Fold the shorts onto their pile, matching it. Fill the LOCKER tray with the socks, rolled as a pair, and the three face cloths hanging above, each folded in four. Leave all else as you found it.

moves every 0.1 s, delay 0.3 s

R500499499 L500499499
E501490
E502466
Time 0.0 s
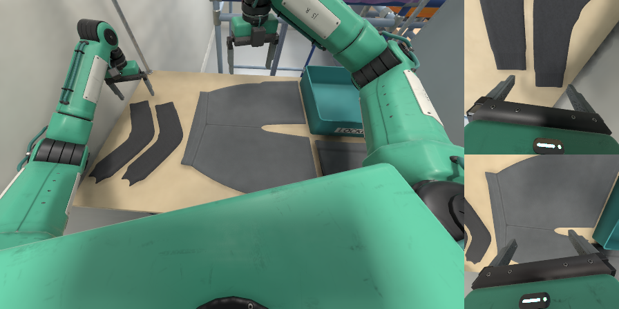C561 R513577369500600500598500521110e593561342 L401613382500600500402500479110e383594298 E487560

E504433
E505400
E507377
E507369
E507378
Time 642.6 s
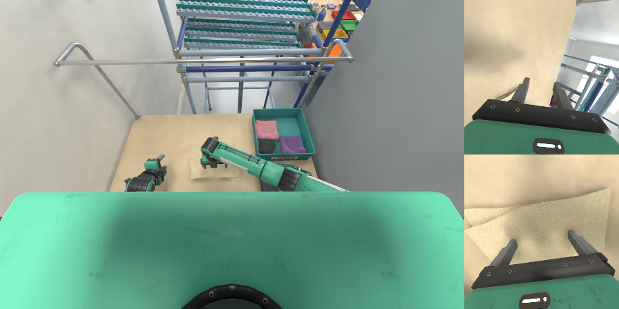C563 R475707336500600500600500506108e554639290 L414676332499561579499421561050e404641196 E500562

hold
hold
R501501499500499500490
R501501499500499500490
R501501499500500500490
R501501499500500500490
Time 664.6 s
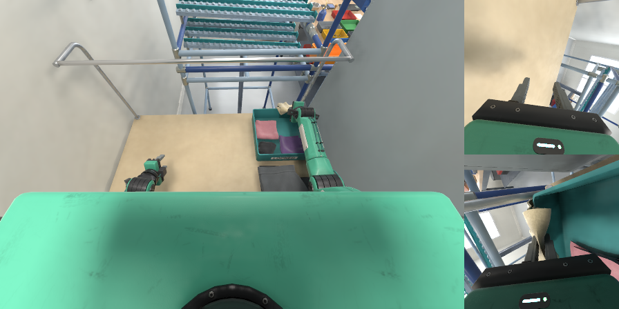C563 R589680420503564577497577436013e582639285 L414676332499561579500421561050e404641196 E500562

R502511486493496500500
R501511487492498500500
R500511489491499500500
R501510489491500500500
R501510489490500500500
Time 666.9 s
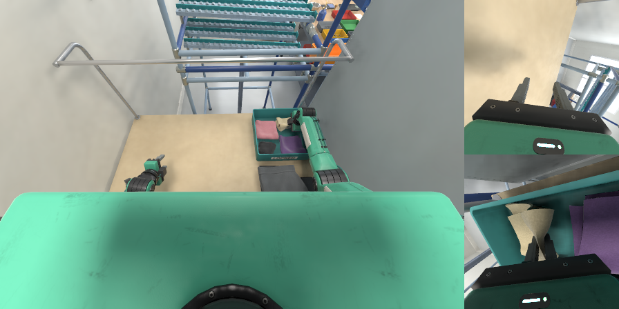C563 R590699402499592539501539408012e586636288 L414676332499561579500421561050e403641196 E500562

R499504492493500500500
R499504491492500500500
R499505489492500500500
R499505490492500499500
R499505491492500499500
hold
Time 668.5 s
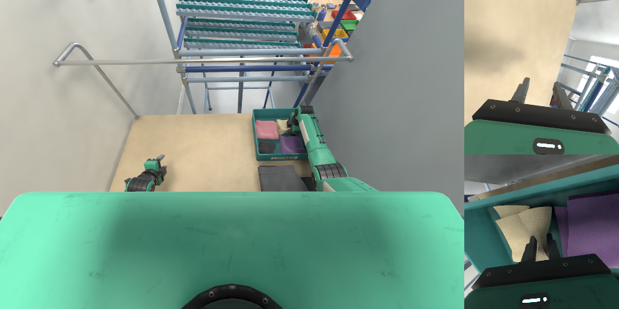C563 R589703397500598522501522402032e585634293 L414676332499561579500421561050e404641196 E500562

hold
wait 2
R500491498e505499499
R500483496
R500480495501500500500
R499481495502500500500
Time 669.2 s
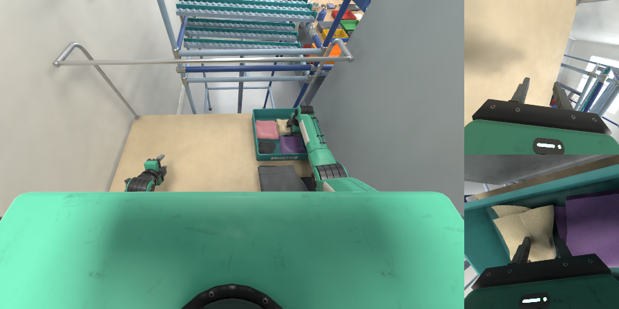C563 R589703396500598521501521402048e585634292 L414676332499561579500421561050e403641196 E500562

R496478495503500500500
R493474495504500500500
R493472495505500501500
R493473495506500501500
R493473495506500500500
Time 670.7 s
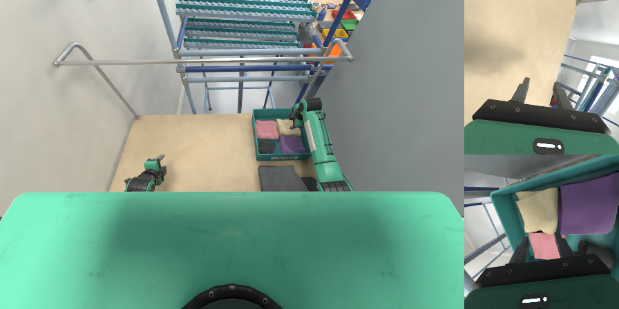C563 R581675389499593538501538407065e589640279 L414676332499561579500421561050e403641196 E500562

R477481486507500500500
R485488491
hold
hold
R501500499
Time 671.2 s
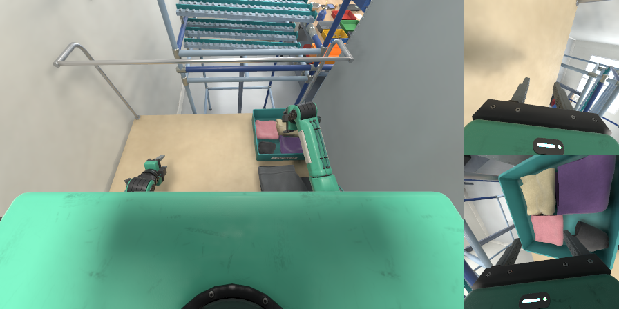C563 R569665382500587549501549413090e586646268 L414676332499561579500421561050e404641196 E500562

hold
hold
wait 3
R484499490502500500500
R466499481505500500500
R458498478506500500500e483511480
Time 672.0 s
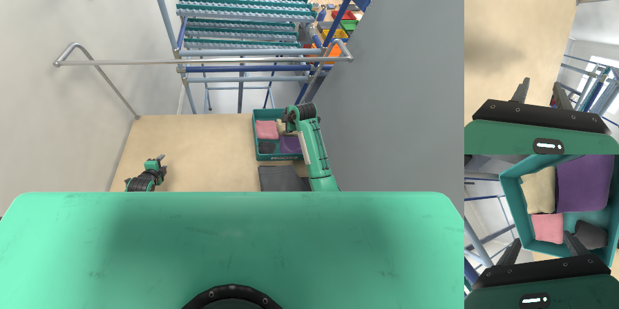C563 R568664382500587550501550413090e586646268 L414676332499561579500421561050e404641196 E500562

R458497479505500500500e483509482
R459498479505500500500e481508483
R459499480505500500500
R459499479505500500500
R460498479505500501500
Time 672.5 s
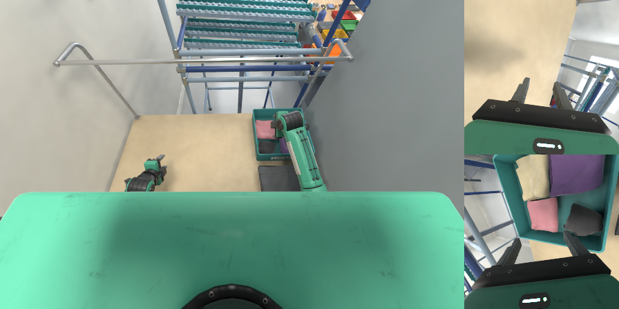C563 R552663374500583556501556417090e579650260 L414676332499561579500421561050e404641196 E500562

R460498479505499501500e480504482
R460498479505499500500e481503483
R460499478505500500500e479503482
R460499478505500500500e478502482
R460498478505500500500e478501482
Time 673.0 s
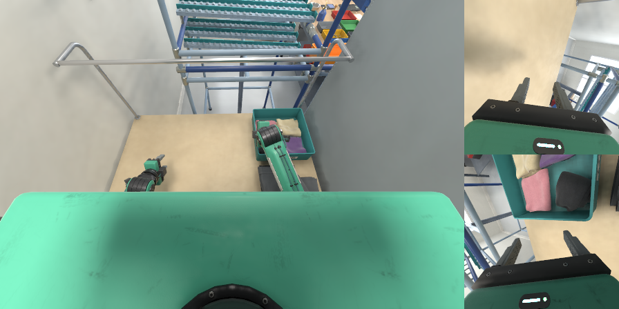C563 R530663363499577563501563423090e567654250 L414676332499561579500421561050e404641196 E500562

R463497479505500500500e480500483
R478498487
R493500495
hold
hold
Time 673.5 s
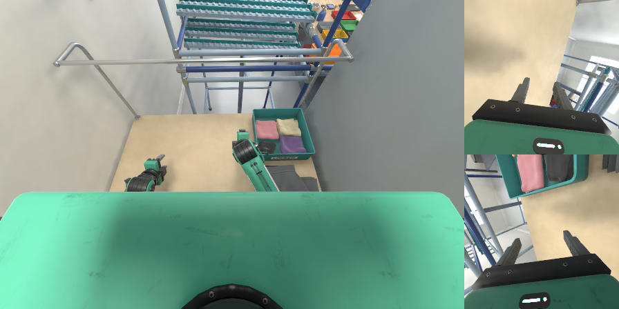C563 R510662353499572570501570428090e555655240 L414676332499561579500421561050e404641197 E500562

hold
hold
hold
R501499499
R501499499
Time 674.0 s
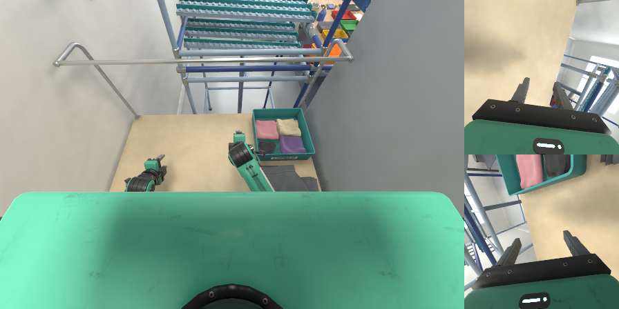C563 R506662351499571571501571429090e554655239 L414676332499561579500421561050e404641196 E500562

hold
hold
hold
hold
hold
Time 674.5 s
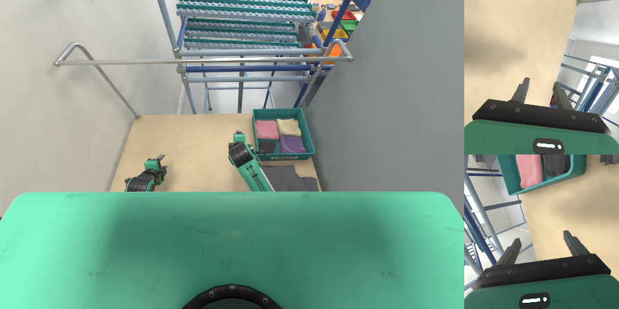C563 R506662351499571571501571429090e554655239 L414676332499561579499421561050e404641197 E500562

hold
hold
hold
hold
hold
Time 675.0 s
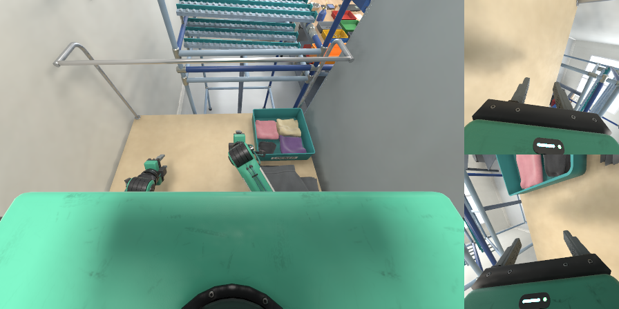C563 R506662351499571571501571429090e554655239 L414676332499561579499421561050e404641197 E500562

done
